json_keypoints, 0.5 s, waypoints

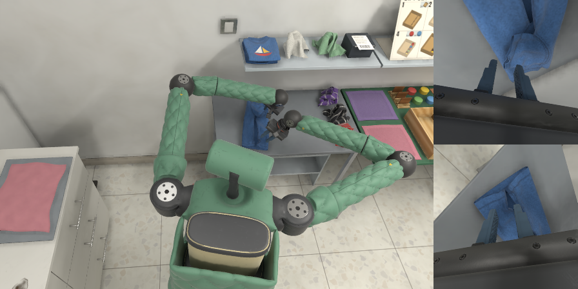R 606 -144 803, 4 51 -86, 25 83 50, 28. L 811 -152 804, 42 15 -90, 44 83 34, 30. Base. Camera -488 7 2120, 61 6 -79, 14 -99 3
{"right": {"points": [601.2, -205.5, 906.0, 600.4, -164.4, 790.7, 612.3, -124.6, 814.9]}, "left": {"points": [761.0, -170.2, 911.3, 821.8, -131.2, 812.3, 799.8, -172.9, 795.1]}, "base": [0.0, 0.0, 0.000]}

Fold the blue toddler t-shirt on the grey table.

{"right": {"points": [599.5, -202.7, 911.0, 597.3, -168.5, 793.0, 611.8, -123.8, 817.6]}, "left": {"points": [760.1, -162.1, 914.9, 822.1, -130.8, 813.9, 798.7, -172.7, 799.1]}}
